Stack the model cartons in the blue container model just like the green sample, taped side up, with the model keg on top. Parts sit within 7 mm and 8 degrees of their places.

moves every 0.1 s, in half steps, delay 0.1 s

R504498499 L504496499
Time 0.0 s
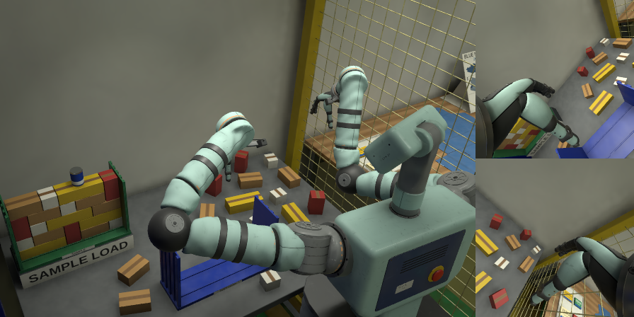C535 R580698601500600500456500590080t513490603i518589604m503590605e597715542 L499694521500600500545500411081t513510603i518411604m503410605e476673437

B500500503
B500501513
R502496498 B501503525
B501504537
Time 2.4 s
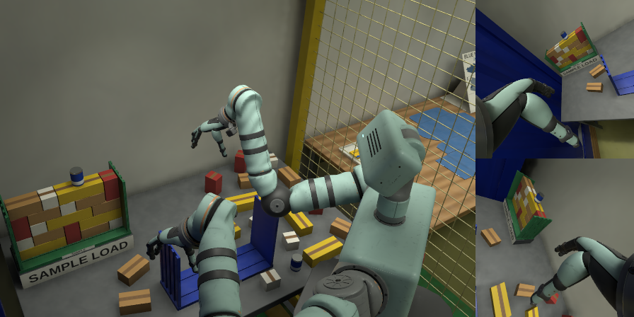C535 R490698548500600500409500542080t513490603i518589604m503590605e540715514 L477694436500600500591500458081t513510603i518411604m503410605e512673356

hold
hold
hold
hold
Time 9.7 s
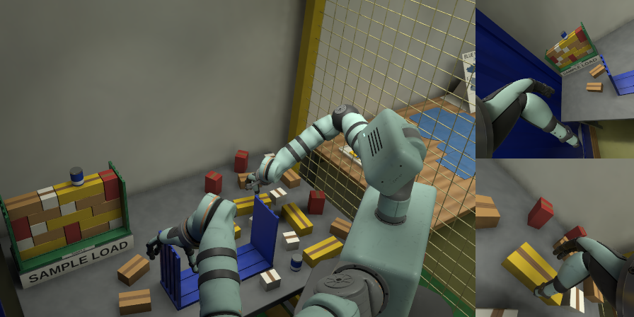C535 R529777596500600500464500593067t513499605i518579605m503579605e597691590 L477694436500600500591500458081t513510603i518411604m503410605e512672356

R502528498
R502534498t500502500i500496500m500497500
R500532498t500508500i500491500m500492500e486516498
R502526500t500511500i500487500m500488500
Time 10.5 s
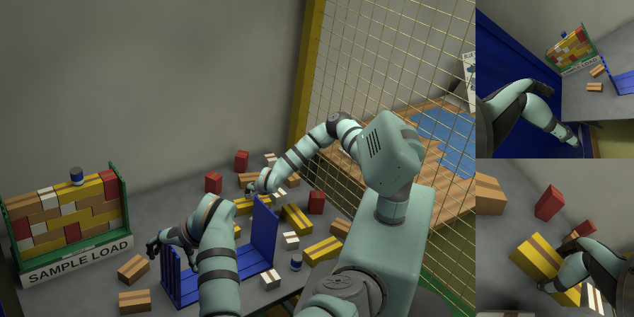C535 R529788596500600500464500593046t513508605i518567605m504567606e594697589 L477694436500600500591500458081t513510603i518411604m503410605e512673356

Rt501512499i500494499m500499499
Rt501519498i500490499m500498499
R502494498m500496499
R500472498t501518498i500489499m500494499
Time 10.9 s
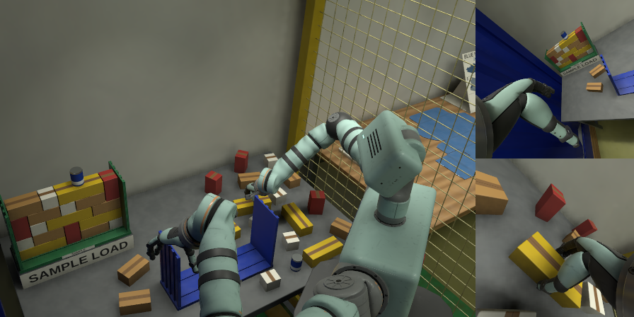C535 R529788595500600500464500593045t513508605i518566605m503567605e594697589 L477694436500600500591500458081t513510603i518411604m503410605e512673356

R495446493i499488498
R482430471
R467424452500498500500
R455432438498496500500e463470490
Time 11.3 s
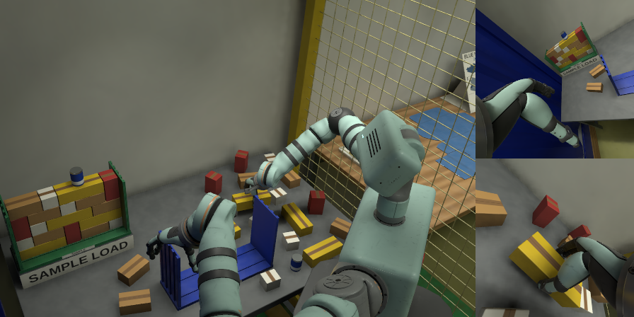C535 R527779593500600500464500593045t513509605i517566605m503567606e594692589 L477694436500600500591500458081t513510603i518411604m503410605e512673356

R448440429496496499500e448474484
R445448426498494498500
R445454424498494498500
R446460421496494499500
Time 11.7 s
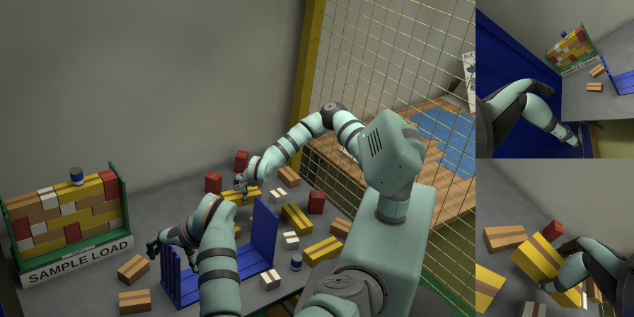C535 R516766578501600499460501592045t513509605i517566605m503567606e585687586 L477694436500600500591500458081t513510603i518411604m503410605e512673356

R448466417496494499500
R451478413496494499500
R456488410496494499500
R458500408498494500500
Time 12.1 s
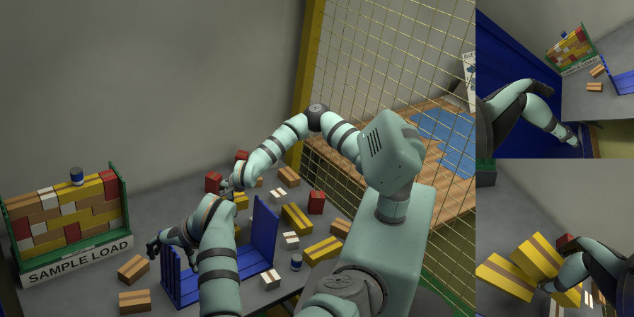C535 R504759559502600496456504590045t513509605i517566605m503567606e571685579 L477694436500600500591500458081t513510603i518411604m503410605e512673356

R462510407498494500500
R466516408496494499500
R470520408496494499500
R470522406498494500500
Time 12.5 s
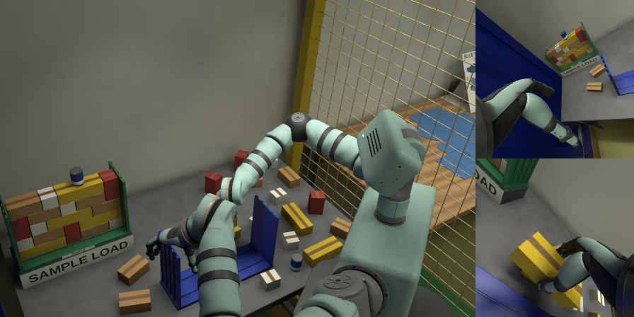C535 R495762538503600494452507588045t513509605i517566605m503567606e556688567 L477694435500600500591500458081t513510603i518411604m503410605e512673356

R470524408498492500500
R472528410496494501500
R475532415496496501500
R478536432
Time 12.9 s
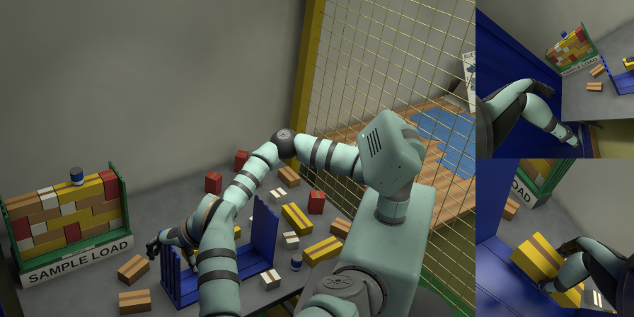C535 R488768517505600493449509585045t513509605i517566605m503567606e545694552 L477694435500600500591500458081t513510603i518411604m503410605e512673356

R486540449500498502500
R493538470500498502500
R498532489
R502516498t500518497
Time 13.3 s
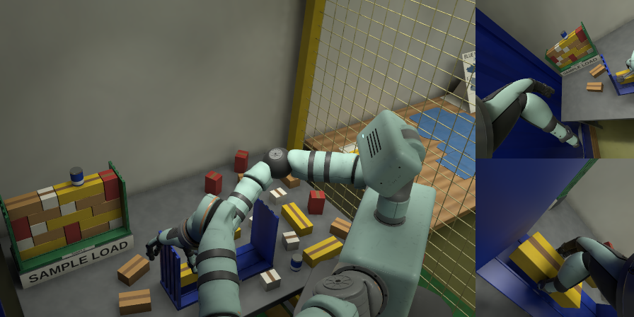C535 R484777505505600492447509584045t513509605i517566605m503567606e541702540 L477694435500600500591500458081t513510603i518411604m503410605e512673356

hold
hold
hold
hold
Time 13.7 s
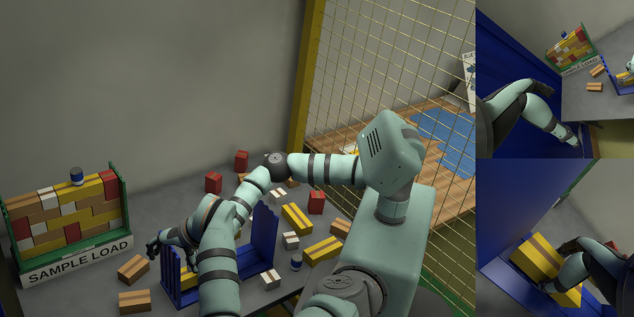C535 R484780504505600492447509584045t512509604i517566605m503567606e541704539 L477694436500600500591500458081t513510603i518411604m503410605e512673356

hold
R504496503
hold
R504496503
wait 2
R494504497500498500500
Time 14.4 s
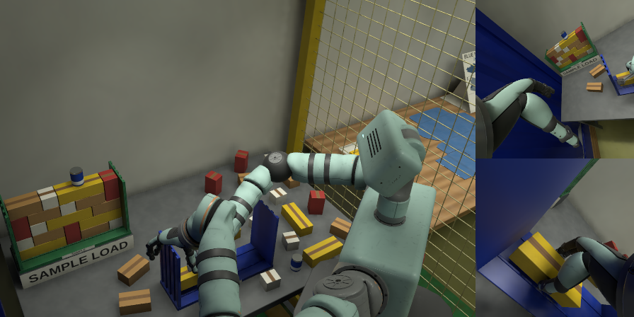C535 R484780505505600492447509584045t512509604i517566605m503567606e541704540 L477694435500600500591500458081t513510603i518411604m503410605e512673356

R489512494502498498500
R489514494
R491512494
R496508497
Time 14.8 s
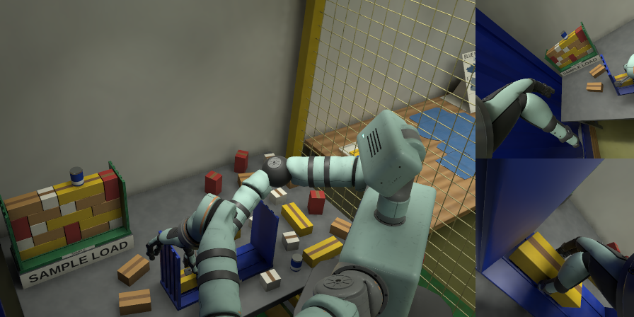C535 R482782504506600493447509584045t512509604i517566605m503567606e541707536 L477694435500600500591500458081t513510603i518411604m503410605e512673356

R500502500
R501498504
R501498506502500502500
R502500500509500507500
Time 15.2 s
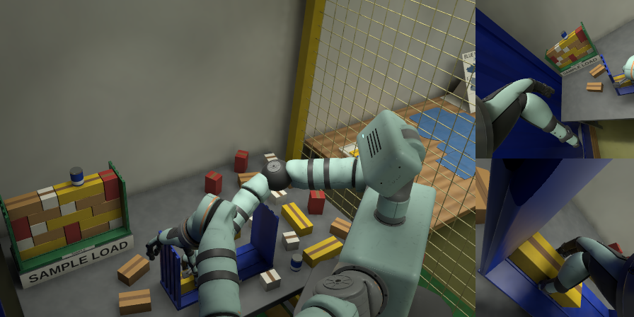C535 R481784503506600493446509584045t512509604i517566605m503567606e541708535 L477694435500600500591500458081t513510603i518411604m503410605e512673356

R505502495515500510500t501513499i500491499m500495499
R507502495511500508500t500505500i500497500m500498500
Rt500499500i500501500m500501500
Rt500499500i500501500m500502500
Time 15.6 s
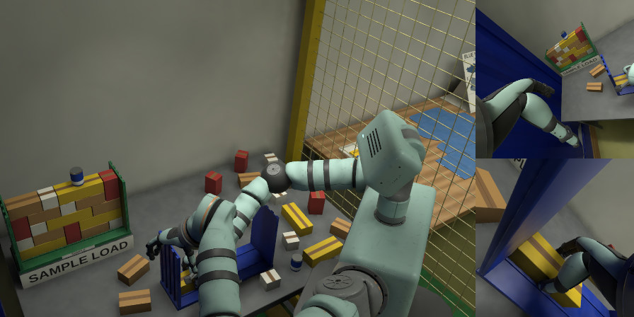C535 R481785503500600501446499584045t512508604i517566605m503567606e540709532 L477694435500600500591500458081t513510603i518411604m503410605e512673356

Rt500498500i500502500m500502500
Rt500498500i500502500m500503500
Rt500495500i500507500m500506500
Rt500494500i500508500m500508500
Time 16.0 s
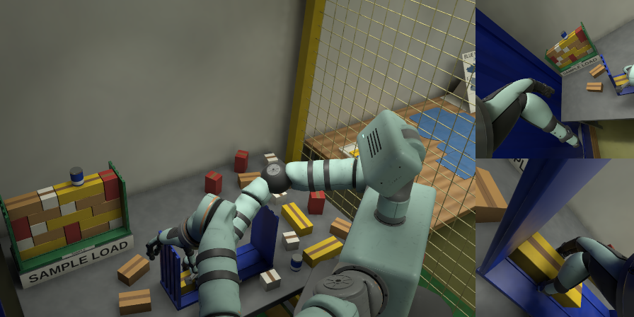C535 R481785503500600501446499584051t512506604i517569606m503570606e540709532 L477694435500600500591500458081t513510603i518411604m503410605e512673356

Rt500497500
hold
R502478500
R504450501e493464507
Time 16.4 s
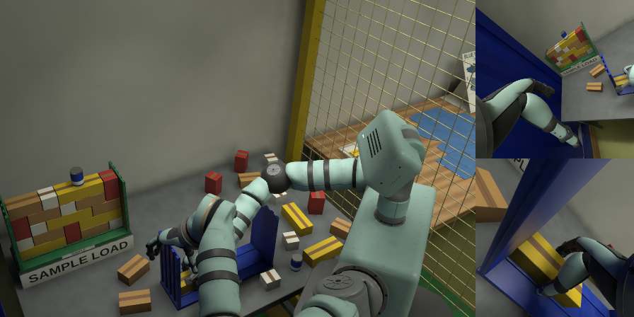C535 R481785503500600501446499584062t512502604i517576606m503577606e540709532 L477694435500600500591500458081t513510603i518411604m503410605e512673356

R520436503500498498500
R540436506503496496500
R552442516505494497500
R558450529505490493500
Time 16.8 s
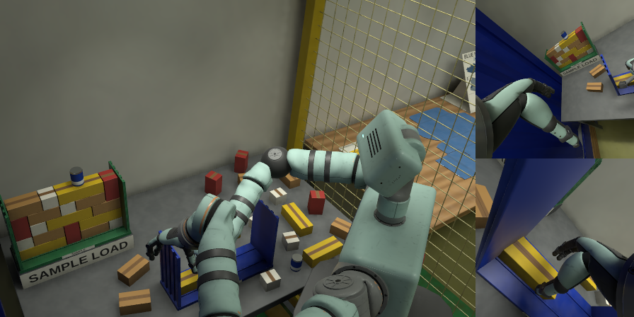C535 R487772504501600502444498583062t512502604i517576606m503577606e540699537 L477694435500600500591500458081t513510603i518411604m503410605e512673356

R550460553508486489500
R536466579508482489500
R525470595510480487500
R517476600510480487500
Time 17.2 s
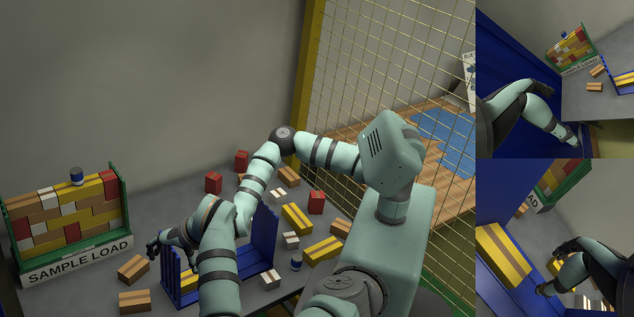C535 R496764518506599508434498575062t512502604i517576606m503577606e545689551 L477694435500600500591500458081t513510603i518411604m503410605e512673356

R510480601510482489500
R506482600510482489500
R504482600510480487500
R502484602510480489500
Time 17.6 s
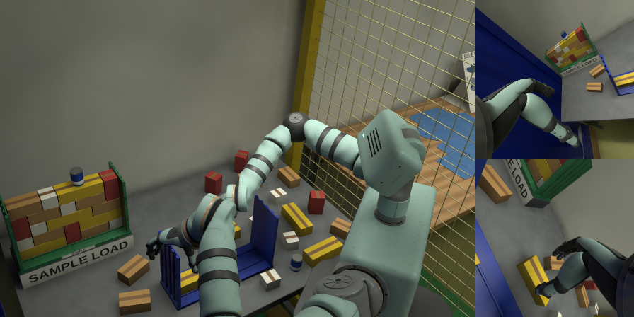C535 R497760541513598517423498564062t512502604i517576606m503577606e556686566 L477694436500600500591500458081t513510603i518411604m503410605e512673356

R502488602509482491500
R502490602509486493500
R500492601505492495500
R500494601502496498500
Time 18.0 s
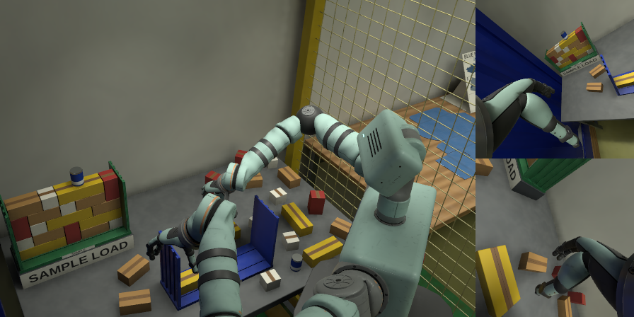C535 R497758564516595525416500554062t512502604i517576606m503577606e566686576 L477694436500600500591500458081t513510603i518411604m503410605e512673356

R500496603
R498498603
R496502603e518508511
R494506600e509510506
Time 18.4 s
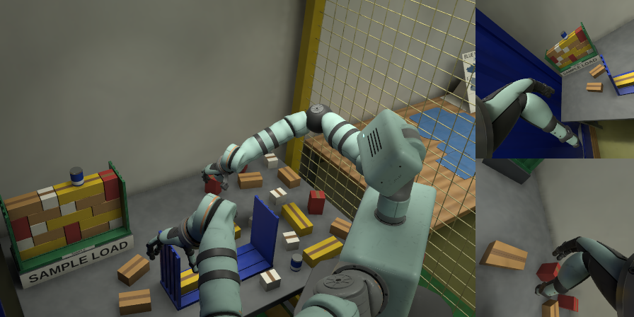C535 R495758587517595526416500554062t512502604i517576606m503577606e574687581 L477694436500600500591500458081t513510603i518411604m503410605e512673356

R494510598e502518502
R495514596
R495522584m500499500
R495528568
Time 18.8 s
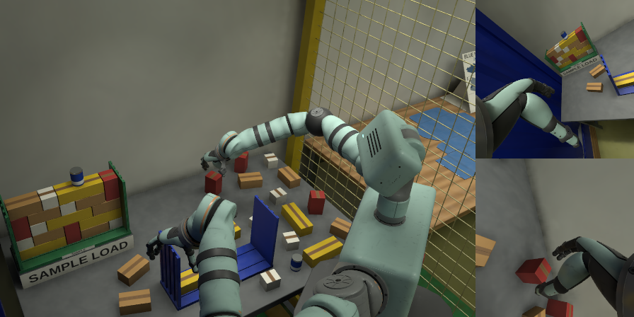C535 R493761609517595526416501554062t512502604i517576606m503577606e576690582 L477694436500600500591500458081t513510603i518411604m503410605e512673356

R497530544
R500530522
R501520506
hold
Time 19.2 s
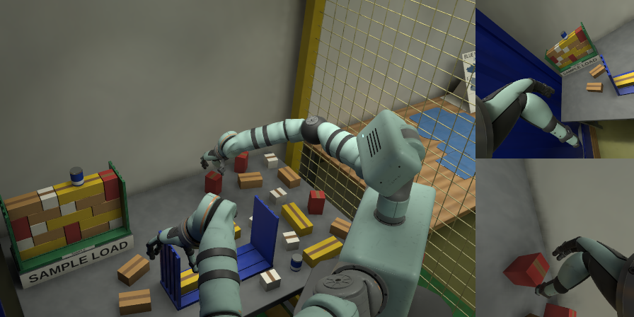C535 R493768618517595526416500554062t512502604i517576606m503576606e573697580 L477694436500600500591500458081t513510603i518411604m503410605e512673356

hold
hold
hold
hold
R500498498
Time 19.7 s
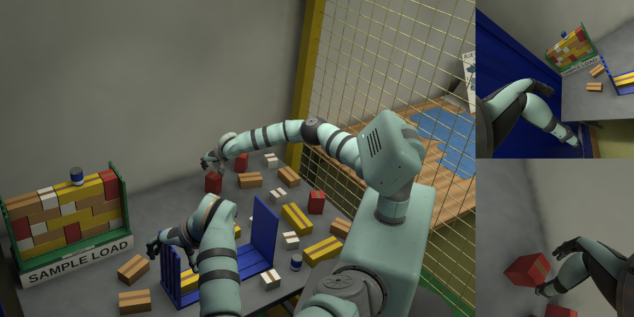C535 R492768617516595526416500554061t512502604i517576606m503576606e573698580 L477694436500600500591500458081t513510603i518411604m503410605e512673356

R501498496
hold
hold
R504512499
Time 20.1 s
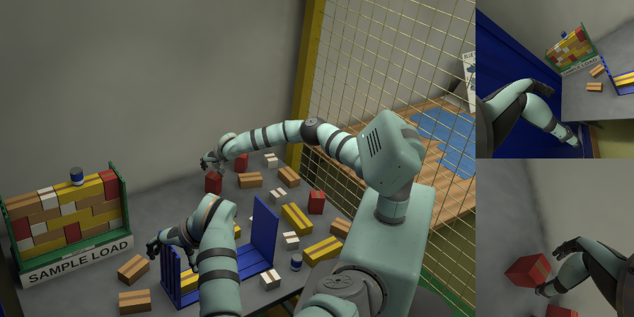C535 R492769617516595526416500554061t512502604i517576606m503576606e572698580 L477694436500600500591500458081t513510603i518411604m503410605e512673356

R504530499500498500500t501503500i500498500m500498500
R504538501t501509500i500493500m500492500
R502536500t500512500i500489500m500488500
R502528498t500512500i500489500m500488500
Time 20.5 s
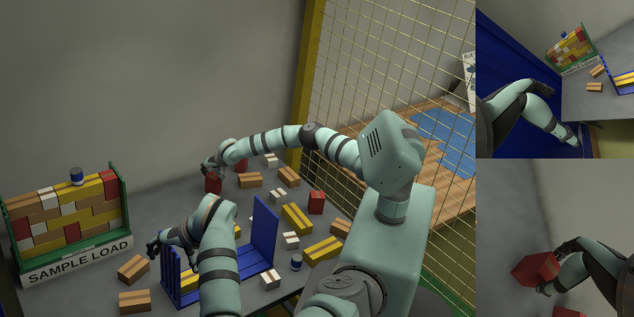C535 R492776617516595526415500553053t513507605i517572606m503572606e571702579 L477694436500600500591500458081t513510603i518411604m503410605e512673356

R502514498t500499500i500489500m500491500
R502506498t501504500i500499500m500499499
R504504499t502511499i500497499m501498498
R504502499t502521498i500495499m501498499
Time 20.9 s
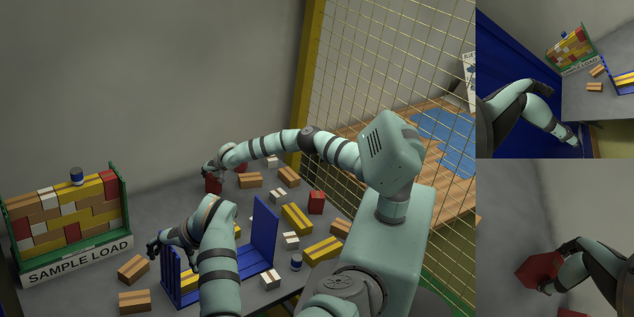C535 R492779617516595526415500553046t512508604i517567606m503567605e570705578 L477694435500600500591500458081t513510603i518411604m503410605e512673356

Ri500493499m501496499
R502496498t502519497i500490499m500493499
R503472494
R502448486e508460511
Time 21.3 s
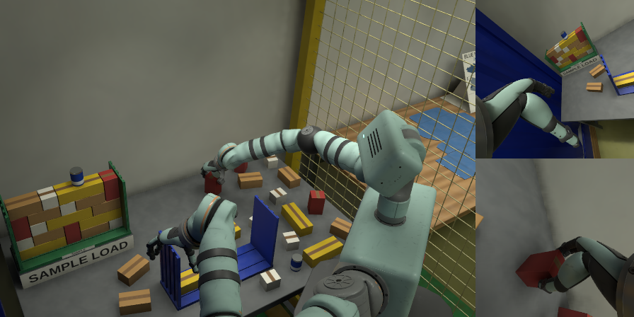C535 R492778617516595526415500553045t513510605i518568605m504568605e570704578 L477694436500600500591500458081t513510603i518411604m503410605e512673356

R505438458500504500500
R507438430498508500500
R506450410498510498500
R506462398497512495500
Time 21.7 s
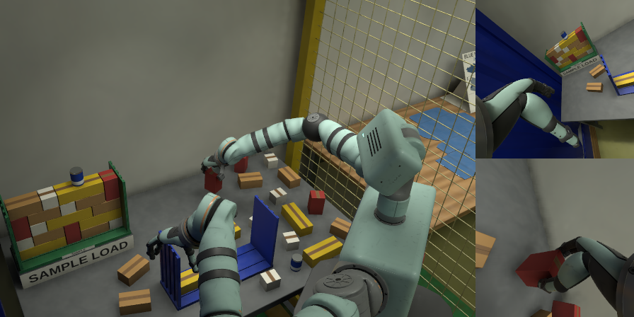C535 R493766606517595525417500556045t513511604i518568605m503568605e574695581 L477694436500600500591500458081t513510603i518411604m503410605e512672356

R505472393497514495500
R503478393496516497500
R505482391496518497500e463480476
R507484392497516495500e454478468
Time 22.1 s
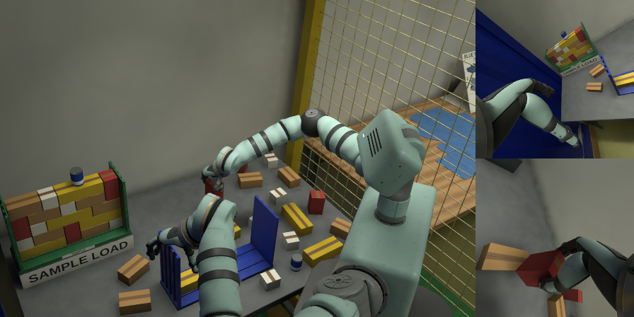C535 R495761580522595521425503566045t513511604i518568605m503568605e569688578 L477694436500600500591500458081t513510603i518411604m503410605e512673356

R507486392497516495500
R509488390498516498500
R509492390499516496500
R509496392497516495500
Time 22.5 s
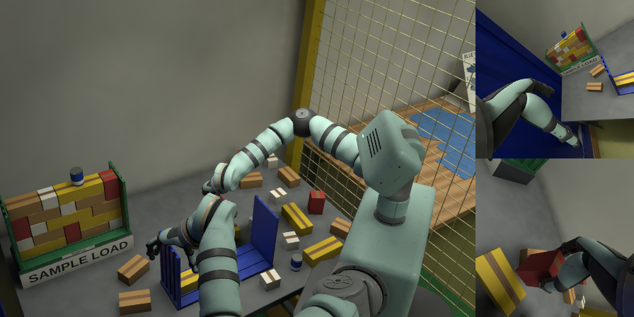C535 R496759559525595517432505573045t513511604i518568605m503568605e561685572 L477694436500600500591500458081t513510603i518411604m503410605e512673356

R509500392496516497500
R511506392496516497500
R512514397496516497500
R513522403498514498500
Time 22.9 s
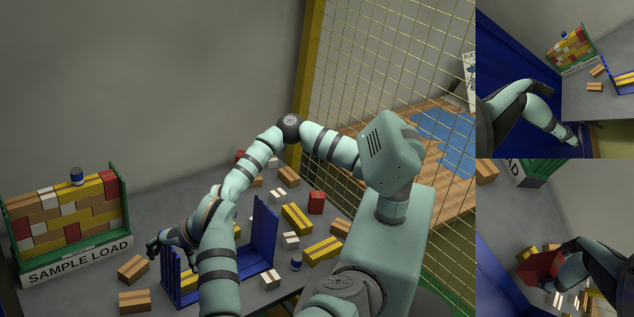C535 R499760535529595512442508581045t513511604i518568605m503568605e550684559 L477694435500600500591500458081t513510603i518411604m503410605e512673356

R515530419498508498500
R512536437498504500500
R510536463
R507532483
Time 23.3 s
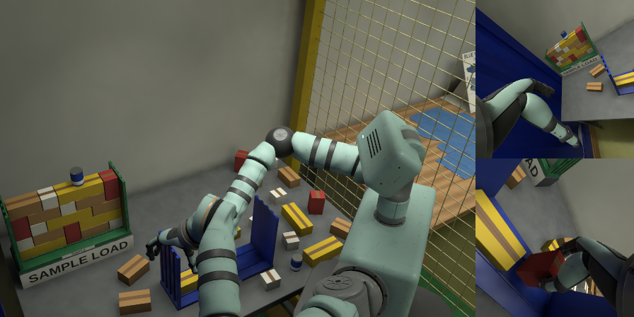C535 R501769518531595509447509584045t513511604i518568605m503568605e542688545 L477694435500600500591500458081t513510603i518411604m503410605e512673356

R505518495498500500500
hold
R502496500
hold
hold
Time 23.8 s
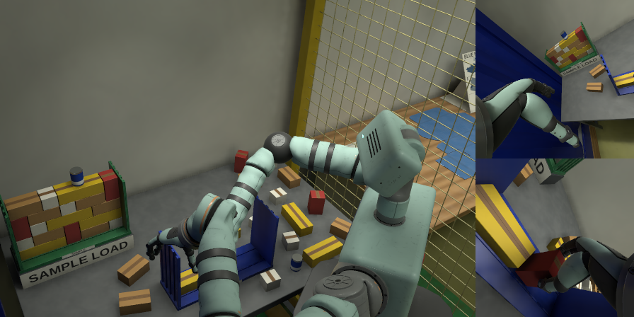C535 R501772517531595509447510584045t513511604i518568605m503568605e541690544 L477694436500600500591500458081t513510603i518411604m503410605e512673356

Rt500517498
R504496503
R503496505
hold
hold
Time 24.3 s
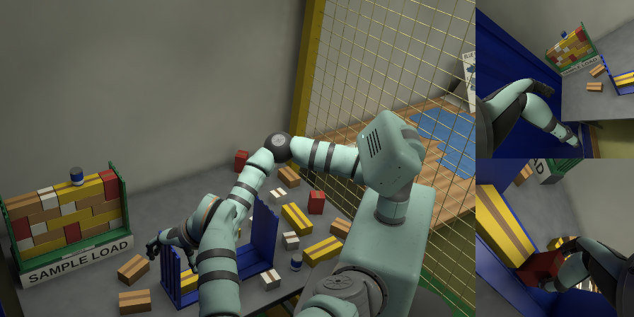C535 R501772517531595509447510584045t513510605i518568605m503568605e541690544 L477694435500600500591500458081t513510603i518411604m503410605e512673356

hold
R497506495502498498500
R493512491504498499500
R495510493504498499500
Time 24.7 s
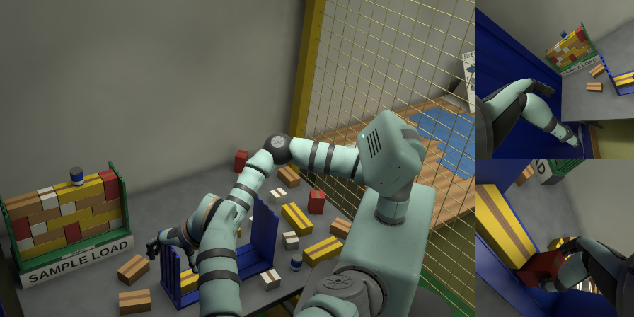C535 R501773516532594510446509584045t513510605i518568605m503568605e541691543 L477694435500600500591500458081t513510603i518411604m503410605e512673356

R496506497
R500502502
R501500504500500502500
R504500499507500507500
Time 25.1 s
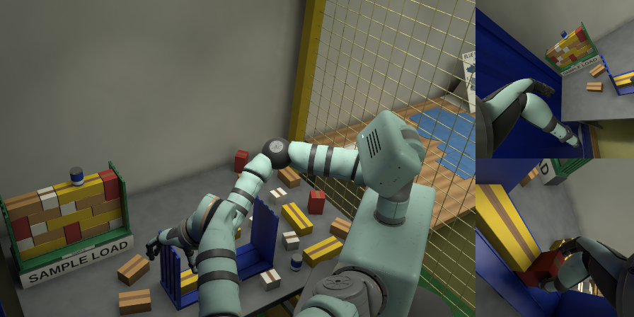C535 R499775516532594512446508584045t513510605i518568605m503568605e540693541 L477694435500600500591500458081t513510603i518411604m503410605e512673356

R507502491517500511500t500513498i500492499m500495499
R507502491t500505500i500497500m500498500
R505500495504500503500t501500500i500501500m500501500
Rt500499500i500502500
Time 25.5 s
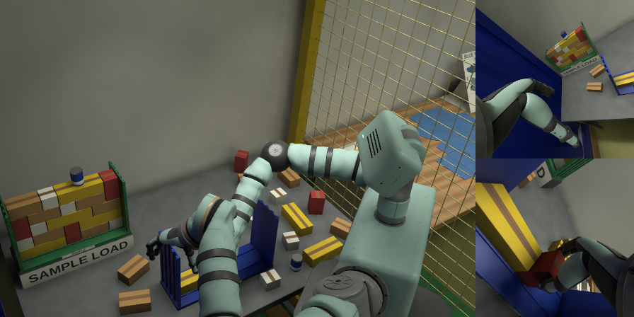C535 R500776515527594519446499584046t512509605i518568605m503568606e539693537 L477694435500600500591500458081t513510603i518411604m503410605e512673356

Rt501498500i500502500m500502500
R504498503t500498500i500502500m500502500
Rt500494500i500505500m500506500
Rt500494500i500506500m500506500
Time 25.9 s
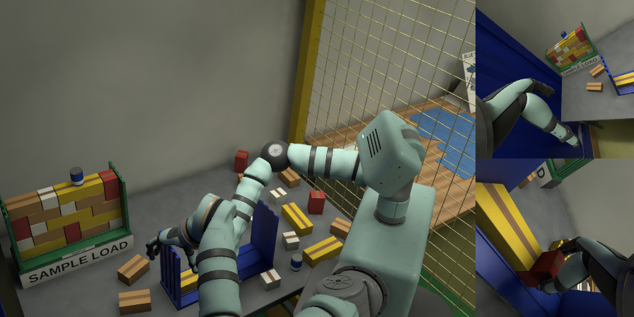C535 R500776515527594519446499584051t513507605i518571605m503571606e539693537 L477694436500600500591500458081t513510603i518411604m503410605e512673356

hold
Rt500499500i500502500
R504474501t500499500i500502500m500502500
R504444503
